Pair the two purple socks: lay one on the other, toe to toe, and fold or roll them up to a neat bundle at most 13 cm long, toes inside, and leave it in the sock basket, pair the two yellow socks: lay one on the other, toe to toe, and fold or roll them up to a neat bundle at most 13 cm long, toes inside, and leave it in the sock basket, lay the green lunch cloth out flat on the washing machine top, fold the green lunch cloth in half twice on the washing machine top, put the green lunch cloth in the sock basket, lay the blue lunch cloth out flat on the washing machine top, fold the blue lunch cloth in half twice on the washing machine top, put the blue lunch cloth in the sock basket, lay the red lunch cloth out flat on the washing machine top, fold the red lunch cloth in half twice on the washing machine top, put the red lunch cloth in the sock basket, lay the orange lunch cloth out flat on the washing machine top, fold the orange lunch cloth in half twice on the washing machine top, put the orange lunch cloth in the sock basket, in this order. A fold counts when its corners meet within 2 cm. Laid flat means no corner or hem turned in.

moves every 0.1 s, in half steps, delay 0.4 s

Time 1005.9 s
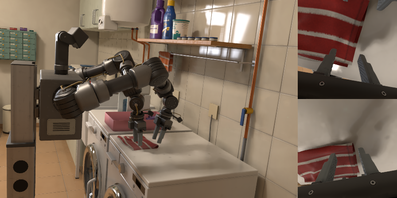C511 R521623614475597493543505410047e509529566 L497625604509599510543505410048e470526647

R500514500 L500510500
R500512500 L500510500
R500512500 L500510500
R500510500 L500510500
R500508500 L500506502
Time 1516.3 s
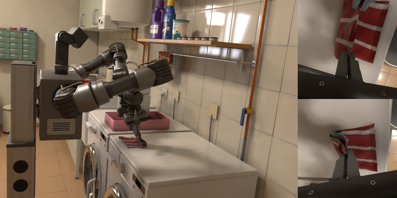C511 R495617615516595526409524467004e513527549 L486617639528596492409524466004e455515694

R488514496502500490500 L484516496504500492500
R490514496502500492500 L486514496502500494500e510500470
R492514496502500494500 L488512496502500494500
R492514496502500494500 L488512496502500494500
R494512496502500494500 L488514496502502496500
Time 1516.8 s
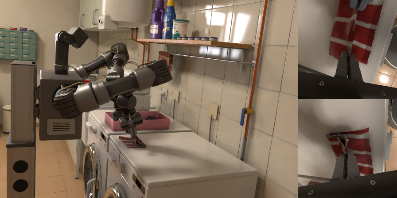C511 R491621614524593529412533467004e512528557 L481621637537593495412533467004e459516687

R494512498 L490514498502500496500
R494514500502500496500 L490512498502500496500
R494512498502500496500 L492512498502500496500
R496510496500500496500 L494510498502500496500
R498506498 L494508500
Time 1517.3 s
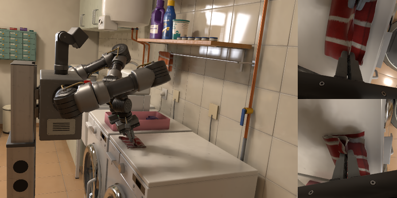C511 R489625613528591531413538468004e511530562 L479625636541591496413538468004e462517680

R498506498500500498500 L496504500
L498502500
hold
hold
R502500500498502502500 L500500500500500504500
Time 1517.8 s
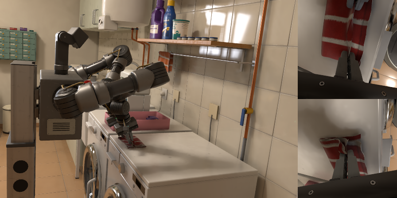C511 R488627613530590532414540468004e511531565 L477627636543590497414540468004e464519676

R502500500496500508500 L500500500498500508500
R500500500494500514500 L500500502494500514500
R500500500494500520500 L500502502492500520500
R500502500492500522500 L500502502492500524500
R500502500492500524510 L498502500492500524503
R500502498492500524503 L498500500492500522500
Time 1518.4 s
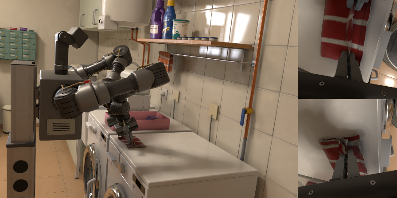C511 R488627613527591530413537468004e512532562 L477627635540592496413537468004e464520680

R498500498492500522505 L498500500492500522505
R496502500492500522500 L498500498492500522500
R496502500492500520508 L496502498492500520510
R494500498494500518500 L494500498492500516500
R492498498494500514510 L494498496494500514509
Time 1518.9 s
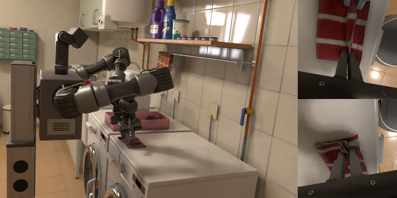C511 R488628613509597524407517466009e516536552 L477628636522597490408517466008e461523693

R488498496494500512500 L490498496496500514500e498502506
R488498496496500512509 L486498496496500512509e498500504
R486498494496500512500 L486498496496500510500e498502504
R486498494496500510509 L486498494496500508510e498502506
R488498496498500506500 L488500496498500508500
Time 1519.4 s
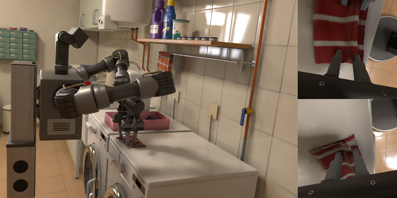C511 R487628613494598518406500466027e517538549 L476628635506598484406500465027e460526697

R494498498500500504500 L492500498498500504500
R496500498 L496500498
hold
hold
hold
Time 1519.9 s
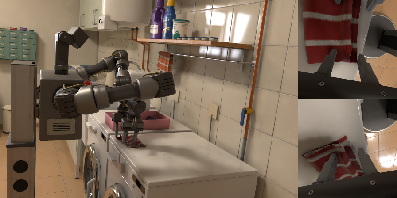C511 R484627611486598515406492466045e518539548 L473627634498598481406492466046e459526698

R502494500498500502497 L500494502500500502497
R502488500 L502488502500500504500
R504484500498500504500e498484492 L504484502498500504495
R502484498498500506491 L502484500498500506492
R502486494498500506500 L500486500498500506500
R502492492498500506494 L496490498498500508495
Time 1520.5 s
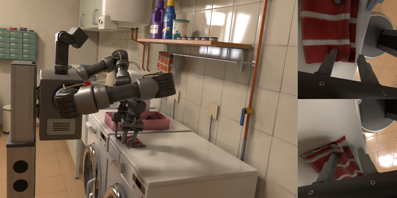C511 R484627611484598514407490466045e518539548 L472627634497598481407491466046e459525698

R502494488498500508500 L492494498496500508500
R502496486498500508495 L490496498496500508494
R500496488498500506500 L490498500
R500498492498500504500 L492498498498500504500
R500500494 L494500498
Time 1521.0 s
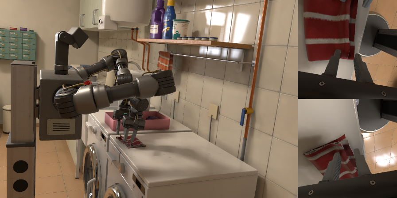C511 R484624610480597513407485466029e518537545 L472623634492597479407485466030e458525700

R500504496 L498504500
R498506498 L498508500
R498508500 L498510500
R498510500 L498510500
R498512500 L498510500
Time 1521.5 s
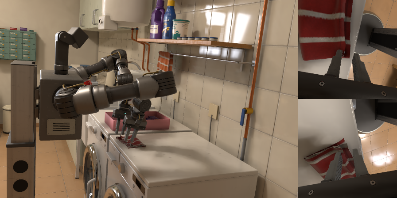C511 R485623608476596512408481466024e518538542 L470623634488597477408481466024e458525701

R498512500 L500510498
R498510500 L500510498
R498508498 L498508500
R498506498 L496506500
R496506498 L496504498
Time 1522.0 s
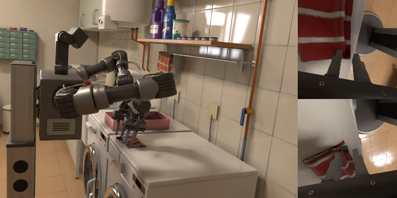C511 R484626608476596512408481466024e518540543 L470626634488597477408481466024e459527701

R496506498 L496504498
L496504498
R498504500
hold
hold
